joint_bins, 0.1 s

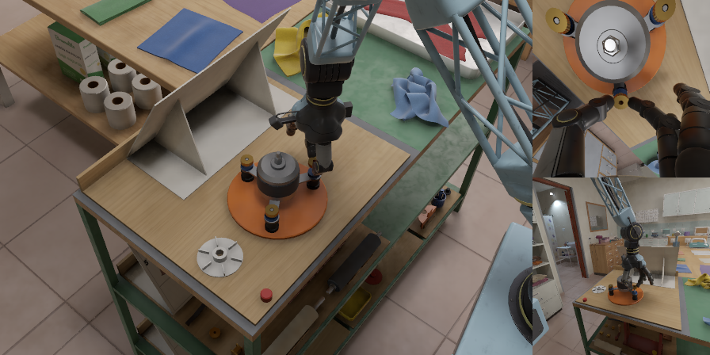R joints 5 38 -24 120 32 26 -6, 575 -235 111, 2 -2 -100, 68 -73 3, 22, tips 0 -24 176, 30 95 176, 0 21 178, -30 95 177. Torso joints 630. Camera 212 578 1102, 33 -55 -77, -86 -51 0

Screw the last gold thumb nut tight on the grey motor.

129 128 129 128 128 127 128 0 128 128 128 128 128 128 128 128 128 128 128 128 128
